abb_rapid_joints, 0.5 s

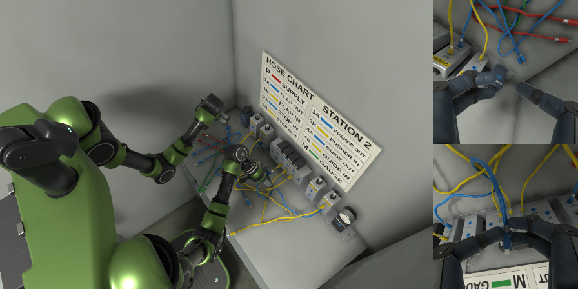R joints -35 18 92 -48 -111 -54, 584 -9 168, 50 0 -87, 12 99 7, 5, tips 0 -11 127, 12 11 131, -12 12 130. L joints 7 14 109 -37 -113 -77, 572 333 206, 39 0 -92, -46 87 -19, 25, tips 0 22 130, 12 -20 131, -12 -20 131. Torso joints 704. Base. Camera 212 -380 1277, 22 48 -85, 83 -54 -10
T_ROB_R: MoveAbsJ [-35.2,18.4,92.2,-48.4,-111.0,-54.0], vmax, fine, tool0;
T_ROB_R: g_MoveTo 5.3;
T_ROB_R: Set_thumb [0.0,-10.8,127.1];
T_ROB_R: Set_index [11.5,11.1,130.7];
T_ROB_R: Set_middle [-11.5,12.1,130.3];
T_ROB_L: MoveAbsJ [6.6,14.4,108.5,-37.0,-113.3,-77.4], vmax, fine, tool0;
T_ROB_L: g_MoveTo 24.6;
T_ROB_L: Set_thumb [0.0,21.6,129.9];
T_ROB_L: Set_index [11.5,-20.0,131.0];
T_ROB_L: Set_middle [-11.5,-20.1,130.6];
Set_torso [704.3];
Set_base [0.0,0.0,0.0];

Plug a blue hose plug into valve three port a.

T_ROB_R: MoveAbsJ [-35.2,18.4,92.2,-48.4,-110.9,-54.0], vmax, fine, tool0;
T_ROB_R: g_MoveTo 0.0;
T_ROB_R: Set_thumb [0.0,-2.1,121.1];
T_ROB_R: Set_index [11.5,2.6,125.4];
T_ROB_R: Set_middle [-11.5,3.1,125.3];
T_ROB_L: MoveAbsJ [6.6,14.5,108.3,-37.0,-113.2,-77.3], vmax, fine, tool0;
T_ROB_L: Set_thumb [0.0,21.7,129.8];
T_ROB_L: Set_index [11.5,-20.1,131.0];
T_ROB_L: Set_middle [-11.5,-20.2,130.5];
Set_torso [651.5];
Set_base [-0.1,0.0,0.0];
